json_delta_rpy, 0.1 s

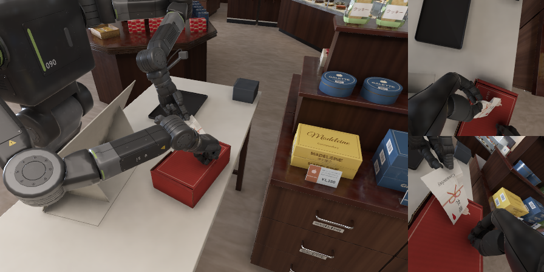R 498 12 894, 1 6 -100, 49 87 6, 0, tips 15 45 123, 23 49 125, 5 48 124, -10 43 56, -22 42 51. L 402 120 974, 66 -39 -64, 30 -64 71, 2, tips 16 -42 123, 23 -58 125, 6 -60 125, -10 -42 58, -22 -41 53. Base. Camera 667 -560 1470, -22 75 -62, 96 29 1

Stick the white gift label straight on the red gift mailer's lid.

{"right": {"position": {"x": -0.1, "y": 0.6, "z": 0.0}}, "left": {"position": {"x": 6.2, "y": 20.8, "z": 7.5}, "rotation": {"roll": -3.8, "pitch": 0.7, "yaw": 0.1}, "grip": 0.12}}
